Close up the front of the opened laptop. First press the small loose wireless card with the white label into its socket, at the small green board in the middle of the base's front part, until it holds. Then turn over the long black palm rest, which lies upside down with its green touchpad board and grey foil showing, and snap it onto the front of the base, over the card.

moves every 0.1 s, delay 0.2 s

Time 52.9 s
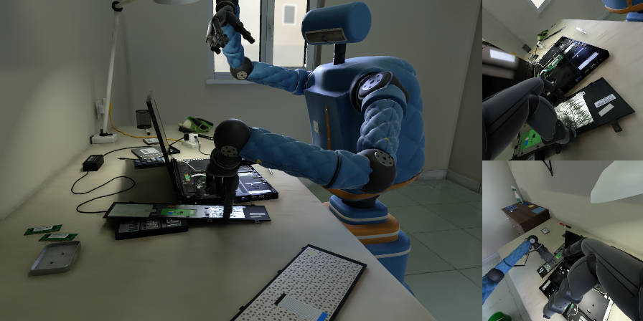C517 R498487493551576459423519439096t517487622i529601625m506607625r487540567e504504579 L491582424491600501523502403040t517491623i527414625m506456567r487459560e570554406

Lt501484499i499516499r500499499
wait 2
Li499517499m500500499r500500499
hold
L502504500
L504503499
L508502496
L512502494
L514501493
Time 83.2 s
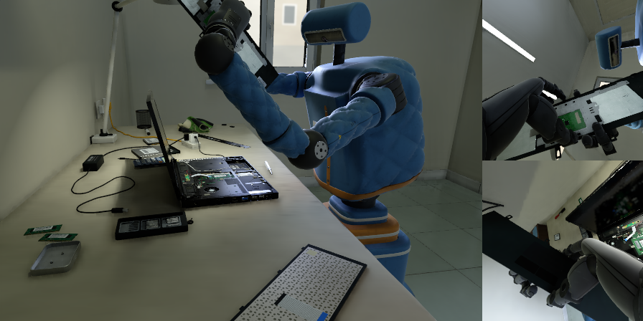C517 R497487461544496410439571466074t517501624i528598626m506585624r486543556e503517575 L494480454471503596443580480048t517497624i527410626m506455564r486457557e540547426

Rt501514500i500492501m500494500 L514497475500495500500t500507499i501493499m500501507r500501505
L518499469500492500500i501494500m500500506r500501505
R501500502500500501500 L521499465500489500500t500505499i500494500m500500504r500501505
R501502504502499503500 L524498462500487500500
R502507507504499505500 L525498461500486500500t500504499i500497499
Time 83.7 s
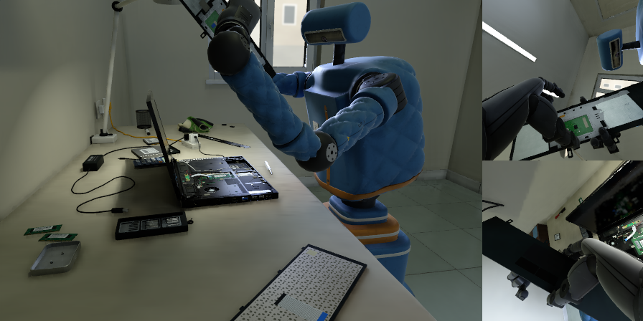C517 R498487461544496411439571466073t517501624i528597626m506585624r486543557e503516575 L497479445466503594444580477057t517504624i528404625m506456571r487459562e545547420

R503512510505499508500 L524498461499487500500m500500501
R504518513507498511500 L524498462499487500500t500504499i500496499
R504521515509498513500 L524498462500486500500
R505523515510498514500 L524498463500486500500
R505523516510497515500 L522498464500487500500t500501500i500499500
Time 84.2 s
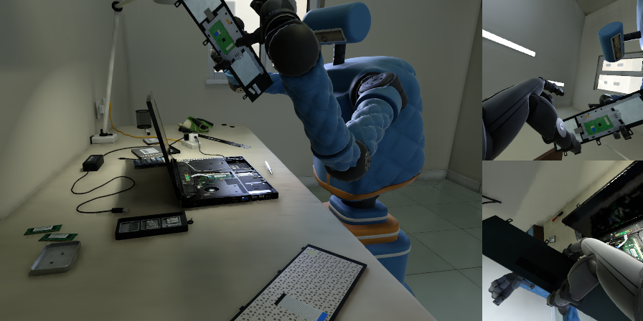C517 R498492464546506411432567470073t517501624i528596626m506585624r486543557e502517579 L509479422444503583452580464066t517509623i529398625m506456574r487460566e560549409

R505523516510497515500 L519499471500490501500e520495489
R505524515510497514500 L513499480499493500500
R505523515510497514500 L508498489499496500500
R505523515510498515500e499496511 L504498497500498500500
R505523515510498515500e499495511
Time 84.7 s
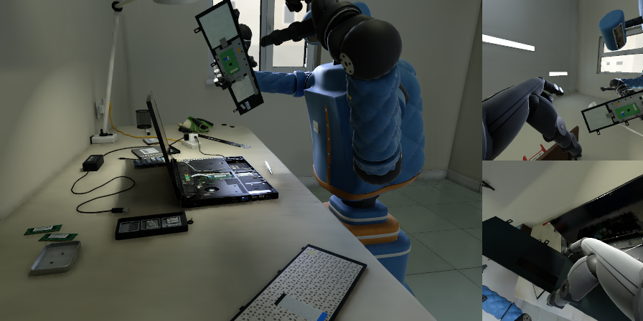C517 R501508473544537418416550478073t517501624i528596626m506585624r486543557e501516586 L519480401426503567461580454070t516513622i529396624m506456575r487459566e572547402

R506524515510497514500e499496509
R505524515510497514500
R505523515510498514500
R506524515510498514500
R507525515510497515500
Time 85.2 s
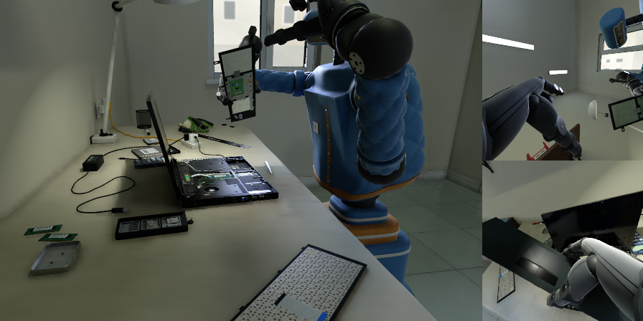C517 R503522480535561429407532482073t517501624i528596626m506584624r486543557e501514592 L520480400425503566462580453070t516512622i529396624m506456575r487459566e572547402

R506524514510497515500
R506524514510498514500
R506524514510498514500
R506524515510498514500e501495499
R506525514509497514500e501496499
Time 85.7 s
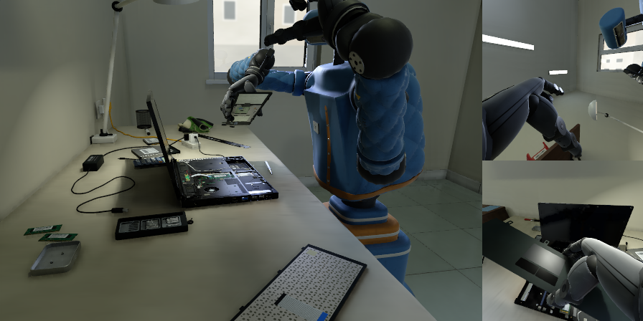C517 R505538488516582445402507481073t517501624i528596626m506584624r486543557e501513594 L520480400425503566462580453070t516512622i529396624m506456575r487459566e572547402

R505525513508497513500
R503526510507498510500
R501528507505499507500
R499527505503500504500
R498524502502500502500e499512498
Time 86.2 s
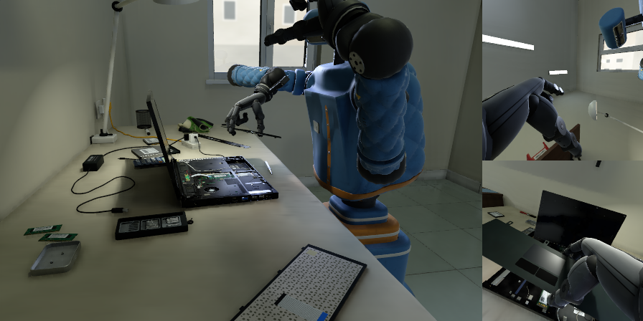C517 R506553495497592460404486476073t517501624i528596626m506584624r486543557e501513593 L520480400425503566462580453070t516512622i529396624m506456575r487459566e572547402

R498518501e499509499
R498512501e500507500
R499506501
hold
hold
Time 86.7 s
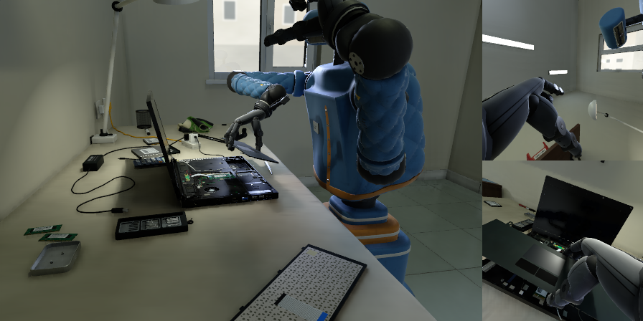C517 R505566496494593463405484475073t517501624i528596626m506584624r486543557e500518592 L520480400425503566462580453070t516512622i529396624m506456575r487459566e572547402

hold
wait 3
R501497500
hold
hold
hold
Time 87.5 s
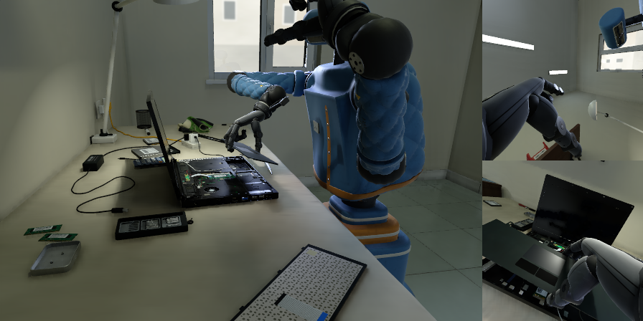C517 R505566496494593463405484475073t517501624i528596626m506584624r486543557e500519592 L520480400425503566462580453070t516512622i529396624m506456575r487459566e572547402

R501503501500500501500
R501507501501500501500
R501512501503499502500
R502515501504499503500
R502517501504500503500
R502515501503500502500
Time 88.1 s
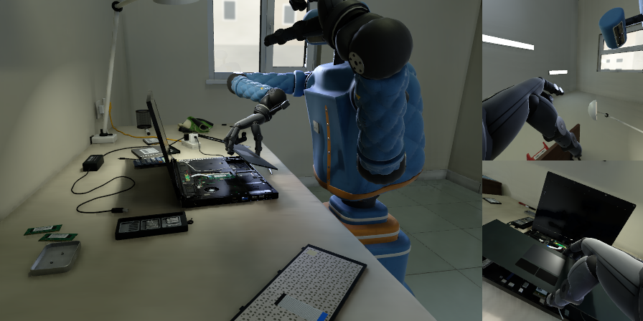C517 R505569496493593464405483475073t517501624i528596626m506584624r486543557e501520591 L520480400425503566462580453070t516512622i529396624m506456575r487459566e572547402

R502512501502499501500e500504496
R501508502e500502498
R500506501
R501506501
R501504501
